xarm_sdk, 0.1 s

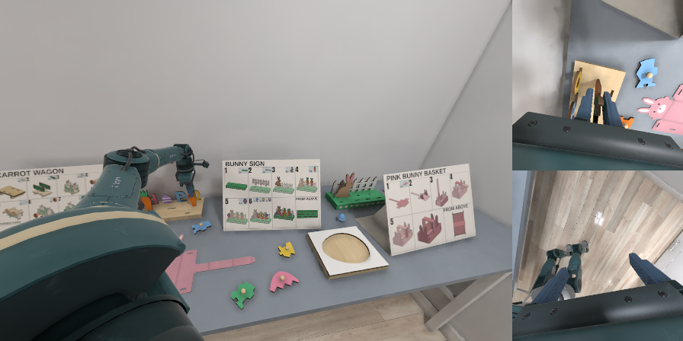R 275 -395 418, 0 0 -100, 0 -100 0, 110. L 379 708 103, 0 -1 -100, -64 -77 1, 18. Base. Head 41 30. Camera 97 60 590, 65 57 -50, 66 -75 0
right.set_servo_cartesian([274.5, -394.7, 418.0, -180.0, 0.0, 0.0])
right.set_gripper_position(850)
left.set_servo_cartesian([378.8, 707.7, 103.1, 179.7, -0.3, -39.6])
left.set_gripper_position(137)
base.move(0.0, 0.0, 0.0)
head.move(41.3, 29.9)

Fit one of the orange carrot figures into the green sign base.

right.set_servo_cartesian([274.1, -394.6, 417.8, -180.0, 0.0, 0.0])
left.set_servo_cartesian([378.5, 708.0, 103.4, 179.8, -0.2, -39.6])
head.move(41.2, 29.8)
